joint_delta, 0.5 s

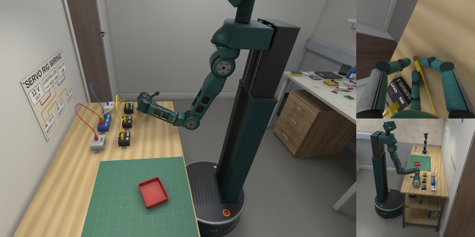R joints 5 13 100 -76 -83 -115, 469 -231 23, 8 -64 -76, -10 76 -65, 27, tips 0 -22 152, 19 11 153, -19 11 152. Torso joints 536. Base. Camera 324 857 701, -6 -82 -57, -100 3 6

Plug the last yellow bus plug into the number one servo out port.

R500498497500502505489t500504500i497499500m503498500 B500500500
